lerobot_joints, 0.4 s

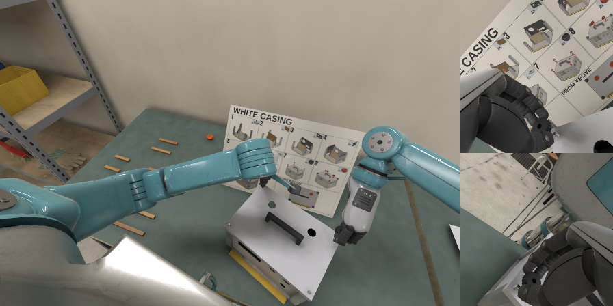R joints 72 18 -83 71 103 -104 -121, 394 -111 1029, 0 0 -100, -100 6 0, 16, tips 15 31 124, 24 59 125, 7 64 125. L joints 35 23 -51 115 9 -98 60, 445 109 1029, 0 0 -100, -99 -12 0, 16, tips 15 -32 124, 23 -62 125, 6 -64 125. Torso joints 459. Base. Head 28 48. Camera 97 37 1515, 59 32 -74, 47 -88 0
{"right_j1.pos": 72.0, "right_j2.pos": 18.1, "right_j3.pos": -83.4, "right_j4.pos": 71.4, "right_j5.pos": 103.0, "right_j6.pos": -104.3, "right_j7.pos": -121.1, "right_grip.pos": 16, "right_thumb_x.pos": 15.3, "right_thumb_y.pos": 31.2, "right_thumb_z.pos": 124.1, "right_index_x.pos": 24.1, "right_index_y.pos": 59.5, "right_index_z.pos": 125.2, "right_middle_x.pos": 6.6, "right_middle_y.pos": 63.9, "right_middle_z.pos": 125.0, "left_j1.pos": 35.3, "left_j2.pos": 23.1, "left_j3.pos": -51.5, "left_j4.pos": 115.4, "left_j5.pos": 8.9, "left_j6.pos": -98.1, "left_j7.pos": 60.2, "left_grip.pos": 17, "left_thumb_x.pos": 14.8, "left_thumb_y.pos": -32.3, "left_thumb_z.pos": 123.7, "left_index_x.pos": 23.2, "left_index_y.pos": -62.3, "left_index_z.pos": 125.3, "left_middle_x.pos": 6.2, "left_middle_y.pos": -64.4, "left_middle_z.pos": 124.7, "t1.pos": 459.3, "forward.pos": 0.0, "left.pos": 0.0, "turn_left.pos": 0.0, "pan.pos": 28.2, "tilt.pos": 47.6}

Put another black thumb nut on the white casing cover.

{"right_j1.pos": 71.0, "right_j2.pos": 18.1, "right_j3.pos": -83.7, "right_j4.pos": 70.3, "right_j5.pos": 102.0, "right_j6.pos": -103.7, "right_j7.pos": -122.4, "right_grip.pos": 1, "right_thumb_x.pos": 16.3, "right_thumb_y.pos": 40.2, "right_thumb_z.pos": 122.1, "right_index_x.pos": 23.1, "right_index_y.pos": 55.0, "right_index_z.pos": 123.7, "right_middle_x.pos": 6.6, "right_middle_y.pos": 59.5, "right_middle_z.pos": 123.5, "left_j1.pos": 34.1, "left_j2.pos": 23.2, "left_j3.pos": -52.1, "left_j4.pos": 114.7, "left_j5.pos": 7.7, "left_j6.pos": -96.5, "left_j7.pos": 60.6, "left_grip.pos": 1, "left_thumb_x.pos": 15.8, "left_thumb_y.pos": -50.3, "left_thumb_z.pos": 117.7, "left_index_x.pos": 22.1, "left_index_y.pos": -56.3, "left_index_z.pos": 123.3, "left_middle_x.pos": 5.9, "left_middle_y.pos": -53.3, "left_middle_z.pos": 120.5, "t1.pos": 459.3, "forward.pos": 0.0, "left.pos": 0.2, "turn_left.pos": 0.0, "pan.pos": 28.1, "tilt.pos": 47.6}
